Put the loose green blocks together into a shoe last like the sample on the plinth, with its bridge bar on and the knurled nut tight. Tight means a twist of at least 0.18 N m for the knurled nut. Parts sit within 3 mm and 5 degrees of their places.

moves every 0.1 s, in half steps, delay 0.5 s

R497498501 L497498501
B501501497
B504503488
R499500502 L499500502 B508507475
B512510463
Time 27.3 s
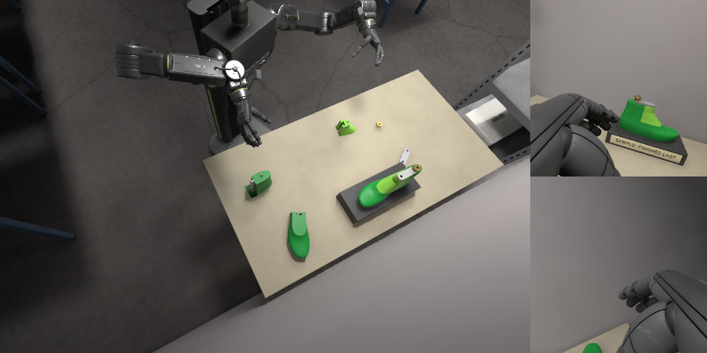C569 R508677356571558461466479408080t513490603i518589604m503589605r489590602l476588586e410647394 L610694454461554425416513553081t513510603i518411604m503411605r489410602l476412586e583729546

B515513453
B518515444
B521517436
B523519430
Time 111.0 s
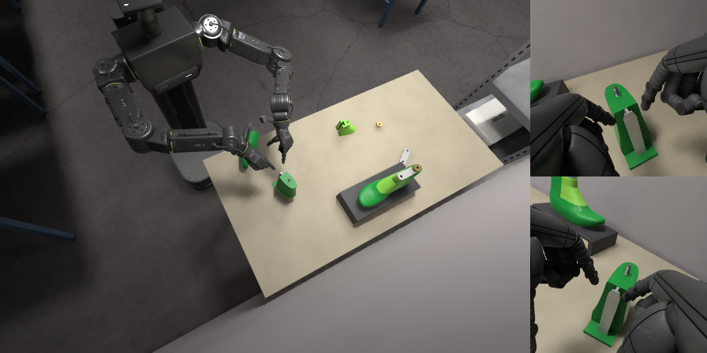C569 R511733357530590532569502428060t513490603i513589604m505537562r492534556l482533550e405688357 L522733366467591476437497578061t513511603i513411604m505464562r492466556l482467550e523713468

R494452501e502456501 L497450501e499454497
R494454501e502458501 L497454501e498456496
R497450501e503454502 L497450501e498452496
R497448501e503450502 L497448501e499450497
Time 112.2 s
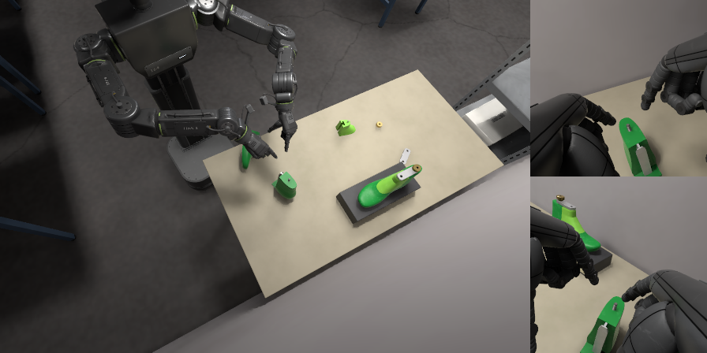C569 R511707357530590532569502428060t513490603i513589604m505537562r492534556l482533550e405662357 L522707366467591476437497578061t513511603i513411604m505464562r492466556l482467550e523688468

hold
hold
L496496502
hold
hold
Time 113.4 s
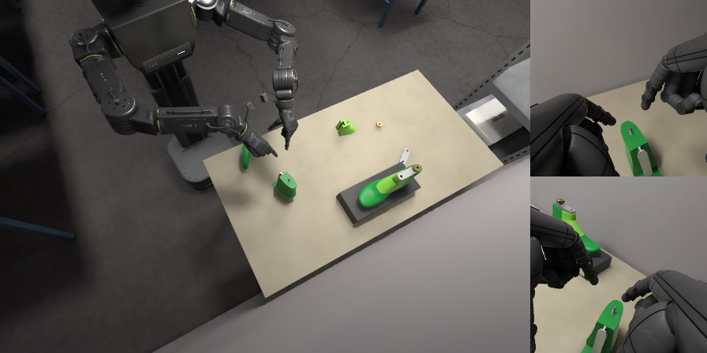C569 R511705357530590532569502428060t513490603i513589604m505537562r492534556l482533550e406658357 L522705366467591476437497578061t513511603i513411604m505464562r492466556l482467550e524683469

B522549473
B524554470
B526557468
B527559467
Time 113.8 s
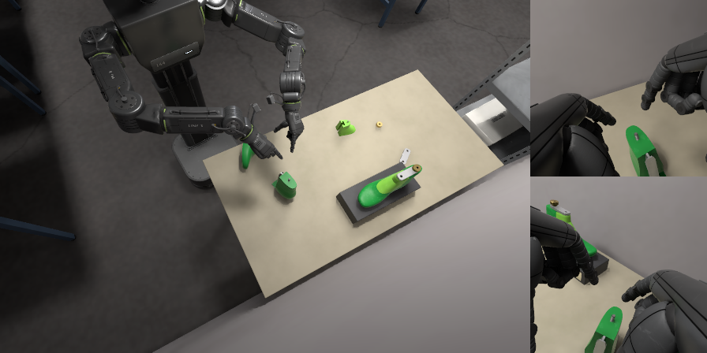C569 R517705355531590531566502425060t513490603i513589604m505537562r492534556l482533550e412658359 L528705363466592478440497580061t513511603i513411604m505464562r492466556l482467550e534683466

B527560466
B527560466
B527559467
B526557468
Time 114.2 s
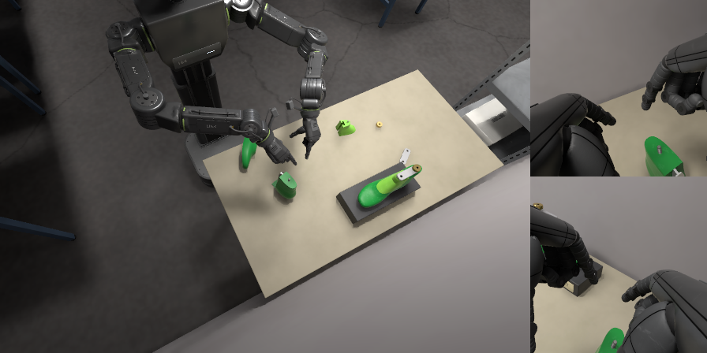C569 R531705350533590528560502420060t513490603i513589604m505537562r492534556l482533550e426658362 L543705357464591481447497585061t513511603i513411604m505464562r492466556l482467550e557683459

B524554470
B522550472
B520545475
B518539478
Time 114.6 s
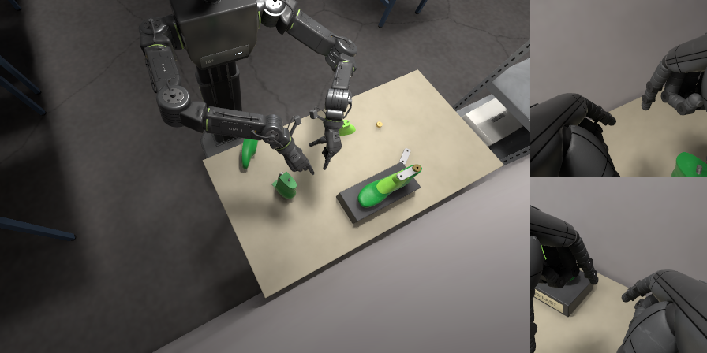C569 R547705342536590524551503414060t513490603i513589604m505537562r492534556l482533550e444658365 L560705348462591484456497590061t513511603i513411604m505464562r492466556l482467550e584683447

B514533482
B511525486
B508517490
B504510495
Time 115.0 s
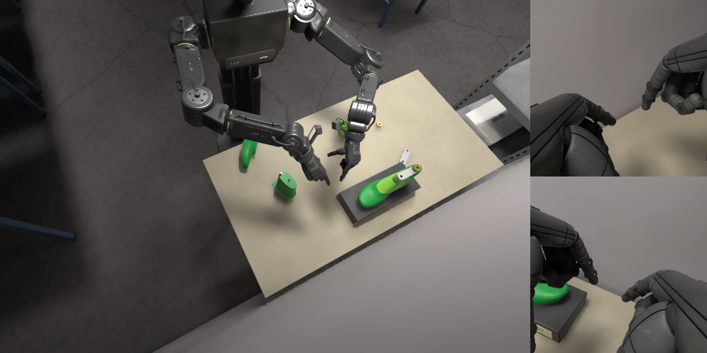C569 R560705333538590521543503410060t513490603i513589604m505537562r492534556l482533550e460658366 L574705337461591488465497593061t513511603i513411604m505464562r492466556l482467550e607683434

hold
hold
hold
hold
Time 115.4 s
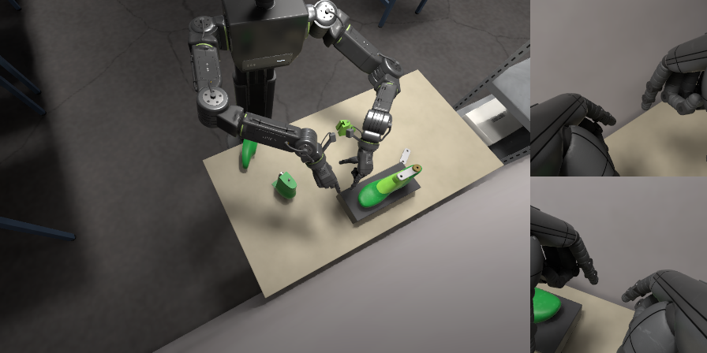C569 R569705326539590518538503407060t513490603i513589604m505537562r492534556l482533550e470658365 L582705330460591490470497595061t513511603i513411604m505464562r492466556l482467550e622683424

hold
hold
hold
hold
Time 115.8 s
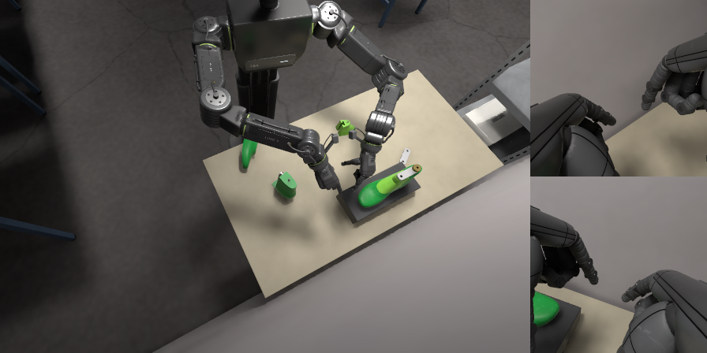C569 R569705326540590518537502407060t513490603i513589604m505537562r492534556l482533550e471658365 L583705330461591491471497596061t513511603i513411604m505464562r492466556l482467550e623683424

hold
hold
hold
hold
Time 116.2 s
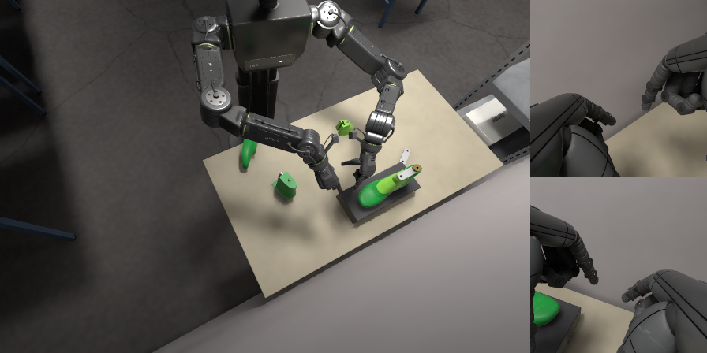C569 R570705326539590518537503407060t513490603i513589604m505537562r492534556l482533550e471658365 L583705329460591491471497596061t513511603i513411604m505464562r492466556l482467550e623683424

hold
hold
hold
hold
Lm500500503
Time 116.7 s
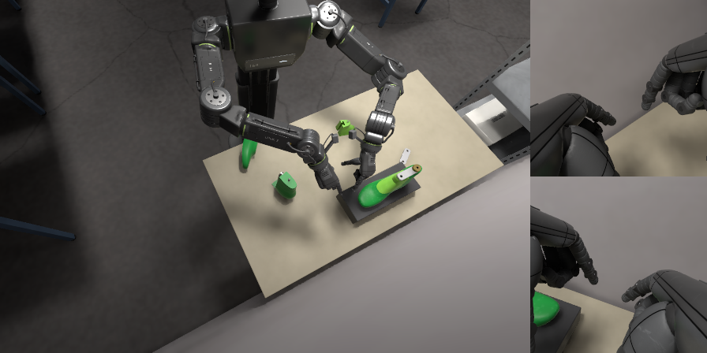C569 R569705326539590518537503407060t513490603i513589604m505537562r492534556l482533550e471658365 L583705330461591491471497596061t513511603i513411604m505464562r492466556l482467550e623683424

Li502500500m499499515r500503508l500500502
Li503500500m499483534r499492532l501500519
Li504499500m499458538r497469545l498483538
Lm499450525r498446535l493454535
Lm499463508l493446515
Ll496466499
Lr500488498l500485494
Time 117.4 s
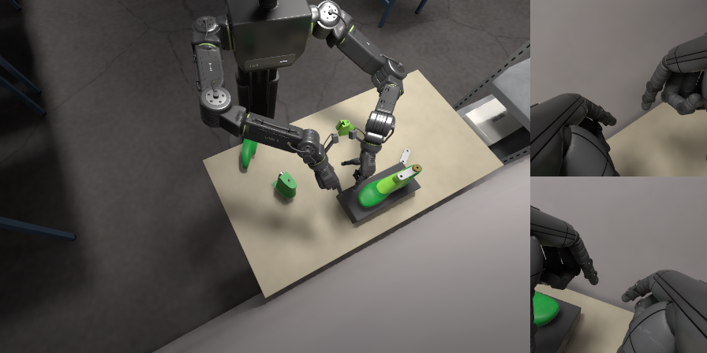C569 R569705326539590518537502407060t513490603i513589604m505537562r492534556l482533550e471658365 L583705330461591491471497596060t513511603i514412604m504464573r492469561l482468552e623683424

Lm500498500l501494497
hold
hold
hold
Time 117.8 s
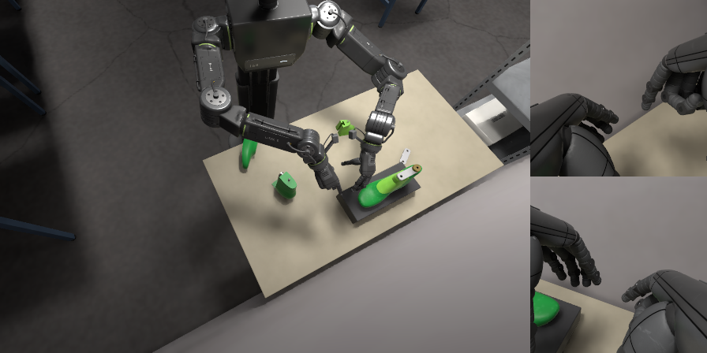C569 R569705326539590518537502407060t513490603i513589604m505537562r492534556l482533550e471658365 L583705330461591491471497596081t513511603i518411604m503413606r489418604l476421590e623683424

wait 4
R475500506497500501500 L483504513497510498500
R452502510494500501500 L465512526491520495500
R427504512491500504500 L449520537488530493500
R412504514490500505500 L438526544486536492500
R405506514490500505500e418488499 L433526548485540491500
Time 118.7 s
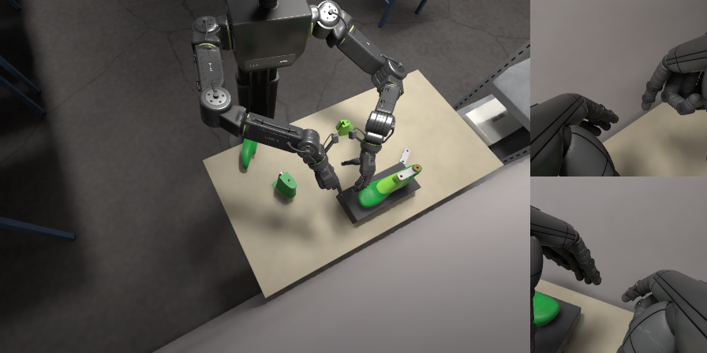C569 R569705326539590518537502407060t513490603i513589604m505537562r492534556l482533550e471658365 L583705330461591491471497596081t513511603i518411604m503410605r489410602l477412585e623683424

R405508514491500506500 L430528549485542491500
R403508513491500506500 L432528550484542492500
R402508515491500506500 L435530549484542492500
R400508514489500507500 L436530550485540491500
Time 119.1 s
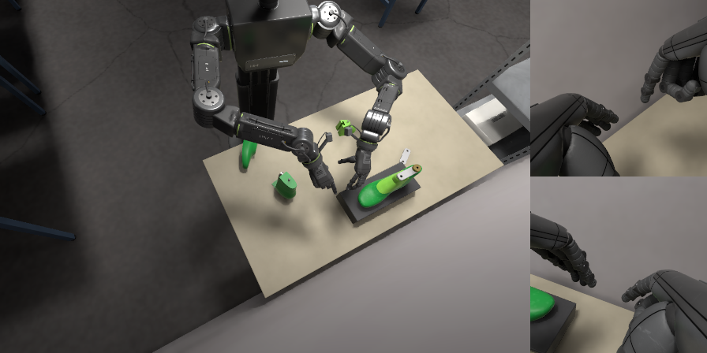C569 R563705327539591515537500407060t513490603i513589604m505537562r492534556l482533550e465657364 L579707333462592491480502598081t513511603i518411604m503410605r489410602l477412585e624685426

R402510515489500507500e416496521 L435530552485540491500
R405510514489500507500 L435530552485540491500e499512509
R405510514491500506500 L436530550485542491500
R405510514491500506500 L437530548485542491500
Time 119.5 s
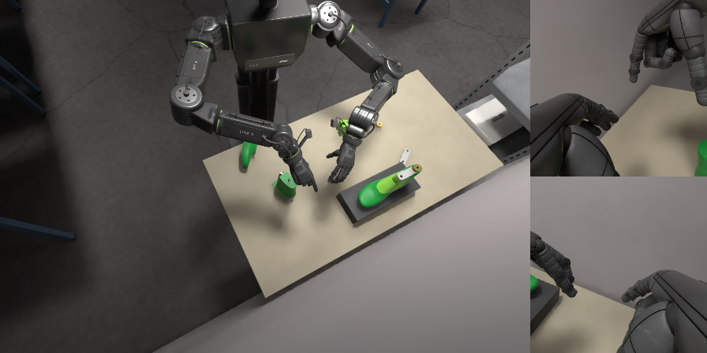C569 R545707329535593509537495407060t513490603i513589604m505537562r492534556l482533550e445656365 L566713342465593491508513599081t513511603i518411604m503410605r489410602l477412585e625689432

R402512515491500506500 L436532547484542492500
R402512518489500507500 L435532549484542492500
R402510518489500507500 L435530549485540491500
R404508519490500505500 L436528550485540491500
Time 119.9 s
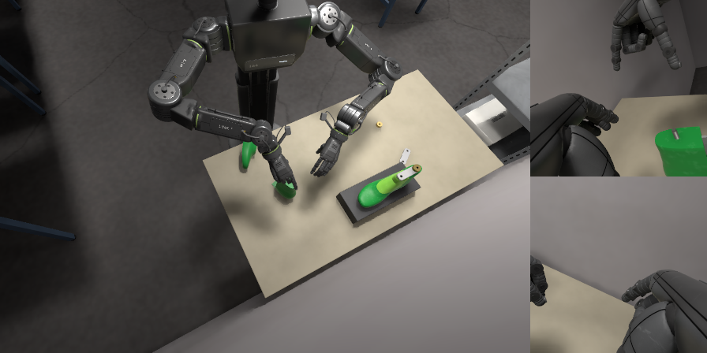C569 R528709331532595502537489408060t513490603i513589604m505537562r492534556l482533550e430655370 L555718351469594489533521592081t513511603i518411604m503410605r489410602l477412585e625691434

R405508517491500506500 L435530552485540491500
R408508516491502506500e434506558 L435530552485542491500
R408510516490502505500e435504564 L435528552485542491500
R408510516490500505500 L436528550485542491500
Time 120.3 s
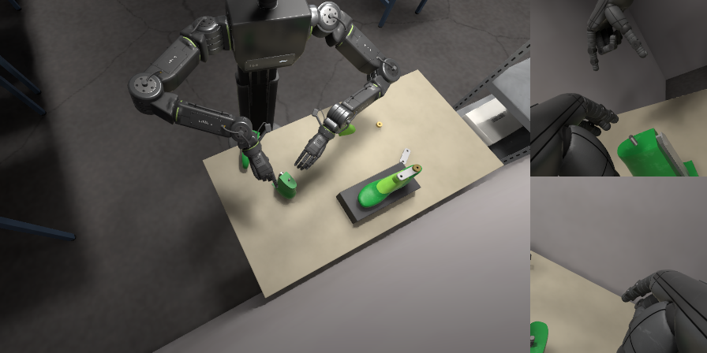C569 R511711333529596496537485408060t513490603i513589604m505537562r492534556l482533550e416658377 L544724359471595487556527578081t513511603i518411604m503410605r489410602l477412585e624694434

R408510516490500505500 L435528549486540492500
R407508514489500507500 L436530550485540491500
R407508514490500508500 L438530551485540491500
R407508514489500507500 L440528552484542492500
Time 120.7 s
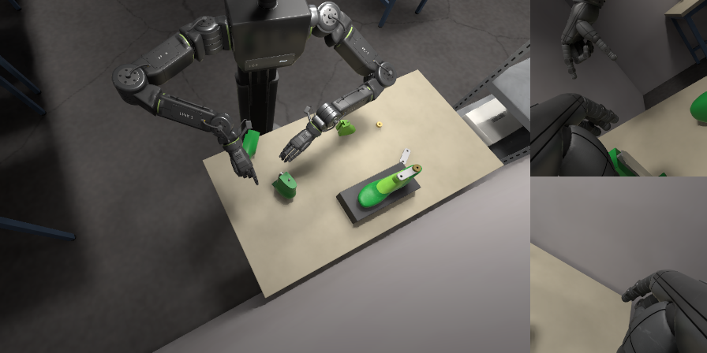C569 R494712335526596489537480409060t513490603i513589604m505537562r492534556l482533550e403659388 L532729367474595485575530559081t513511603i518411604m503410605r489410602l477412585e621697432

R407508514490500505500 L440528552484542492500
R407510514490502505500 L440528552485542491500
R407510514490502505500 L438528551485540491500
R407510514489502507500 L437530548485540491500
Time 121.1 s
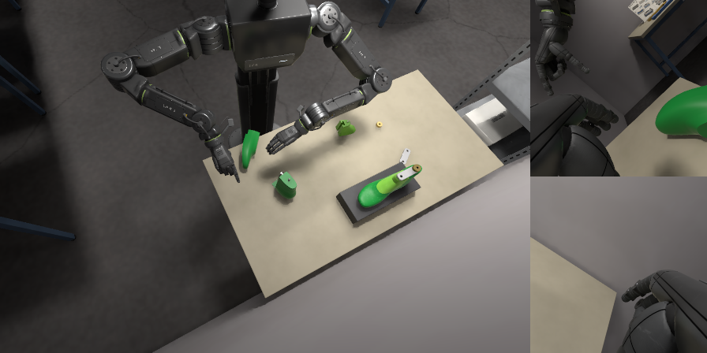C569 R478714337522596483538475411060t513490603i513589604m505537562r492534556l482533550e392662402 L521735376475595482589530536081t513511603i518411604m503410605r489410602l477412585e616700428

R409508515489500507500 L440532548485540491500
R418506515491500506500 L444528545486536492500
R431506514492500505500e492506559 L453522542488532493500
R457502509e495508539 L471514529493520496500
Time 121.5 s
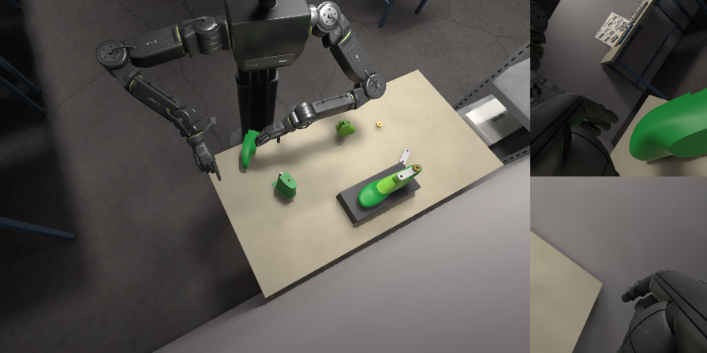C569 R463715339520595477539471412060t513490603i513589604m505537562r492534556l482533550e386664414 L512739383476595479595527512081t513511603i518411604m503410605r489410602l477412585e612702424

R481500505e497508520 L489506514497510498500
R496498502e500504504
Re499500502
hold
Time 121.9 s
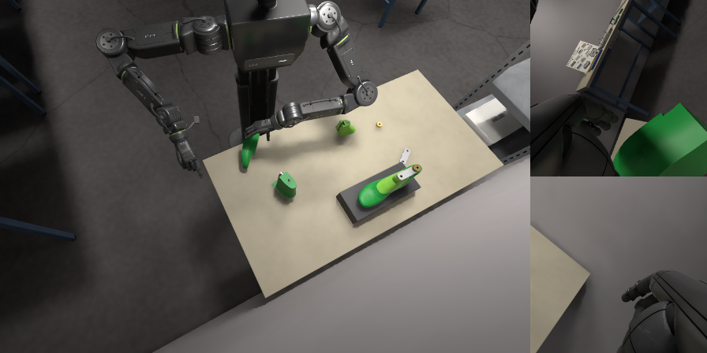C569 R445717341516594471540467414060t513490603i513589604m505537562r492534556l482533550e382665431 L500745392476594476597521485081t513511603i518411604m503410605r489410602l477412585e603705417

hold
hold
hold
hold
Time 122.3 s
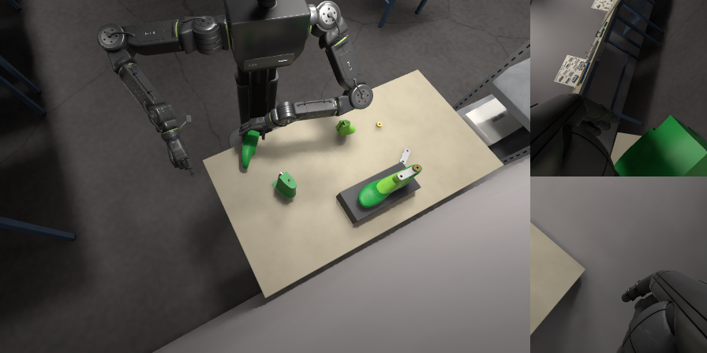C569 R441718342515594469540466415060t513490603i513589604m505537562r492534556l482533550e382666433 L497747395476594476596519478081t513511603i518411604m503410605r489410602l477412585e601706416

R505498503
R508498502 L503500502
hold
hold
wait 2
